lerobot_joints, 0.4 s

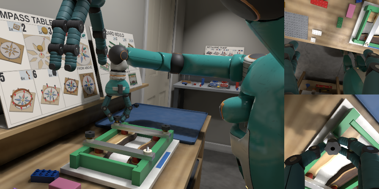R joints 96 42 -65 78 88 -96 -157, 552 -103 962, 0 0 -100, -84 -54 1, 23, tips 0 -20 145, 12 20 146, -12 20 147. L joints 117 80 -68 83 -71 115 -54, 470 337 1199, 0 0 -100, 0 -100 0, 126, tips 0 75 145, 12 -74 147, -12 -74 147. Torso joints 457. Base. Camera 298 702 1218, 19 -96 -19, -98 -20 5
{"right_j1.pos": 96.4, "right_j2.pos": 42.3, "right_j3.pos": -65.1, "right_j4.pos": 77.9, "right_j5.pos": 88.1, "right_j6.pos": -96.1, "right_j7.pos": -157.0, "right_grip.pos": 18, "right_thumb_x.pos": 0.0, "right_thumb_y.pos": -20.1, "right_thumb_z.pos": 145.0, "right_index_x.pos": 11.5, "right_index_y.pos": 20.2, "right_index_z.pos": 146.3, "right_middle_x.pos": -11.5, "right_middle_y.pos": 20.1, "right_middle_z.pos": 146.7, "left_j1.pos": 117.1, "left_j2.pos": 79.5, "left_j3.pos": -68.0, "left_j4.pos": 83.4, "left_j5.pos": -70.8, "left_j6.pos": 115.2, "left_j7.pos": -54.3, "left_grip.pos": 100, "left_thumb_x.pos": 0.0, "left_thumb_y.pos": 75.1, "left_thumb_z.pos": 145.5, "left_index_x.pos": 11.5, "left_index_y.pos": -74.1, "left_index_z.pos": 146.5, "left_middle_x.pos": -11.5, "left_middle_y.pos": -74.1, "left_middle_z.pos": 146.5, "t1.pos": 457.3, "forward.pos": 0.0, "left.pos": 0.0, "turn_left.pos": 0.0}

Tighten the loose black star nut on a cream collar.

{"right_j1.pos": 96.4, "right_j2.pos": 42.3, "right_j3.pos": -65.2, "right_j4.pos": 77.7, "right_j5.pos": 87.9, "right_j6.pos": -95.9, "right_j7.pos": -121.1, "right_grip.pos": 7, "right_thumb_x.pos": 0.0, "right_thumb_y.pos": -12.1, "right_thumb_z.pos": 142.2, "right_index_x.pos": 11.5, "right_index_y.pos": 13.2, "right_index_z.pos": 144.0, "right_middle_x.pos": -11.5, "right_middle_y.pos": 12.4, "right_middle_z.pos": 144.7, "left_j1.pos": 117.1, "left_j2.pos": 79.5, "left_j3.pos": -68.0, "left_j4.pos": 83.3, "left_j5.pos": -70.8, "left_j6.pos": 115.2, "left_j7.pos": -54.3, "left_grip.pos": 100, "left_thumb_x.pos": 0.0, "left_thumb_y.pos": 75.1, "left_thumb_z.pos": 145.4, "left_index_x.pos": 11.5, "left_index_y.pos": -74.1, "left_index_z.pos": 146.5, "left_middle_x.pos": -11.5, "left_middle_y.pos": -74.1, "left_middle_z.pos": 146.5, "t1.pos": 457.3, "forward.pos": -0.1, "left.pos": -0.2, "turn_left.pos": 0.0}
